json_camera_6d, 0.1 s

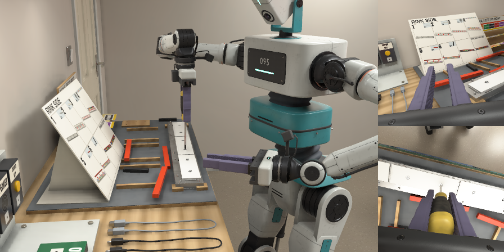R -10 -31 1446, 1 96 28, 18 27 -95, 29. L 54 90 1115, -94 -8 33, 34 -27 90, 24. Base. Camera 531, -1 -96 -28
{"right": {"position": [-0.010, -0.031, 1.446], "rotation": [0.984, -0.062, 0.165, 0.175, 0.272, -0.946], "gripper": 0.029}, "left": {"position": [0.054, 0.090, 1.115], "rotation": [-0.015, -0.960, -0.281, 0.338, -0.269, 0.902], "gripper": 0.024}, "base": [0.000, 0.000, 0.000]}

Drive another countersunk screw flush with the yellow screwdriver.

{"right": {"position": [-0.011, -0.031, 1.448], "rotation": [0.807, -0.176, 0.563, 0.590, 0.221, -0.777], "gripper": 0.019}, "left": {"position": [0.054, 0.090, 1.115], "rotation": [-0.014, -0.960, -0.280, 0.338, -0.268, 0.902], "gripper": 0.024}, "base": [0.000, 0.000, 0.000]}
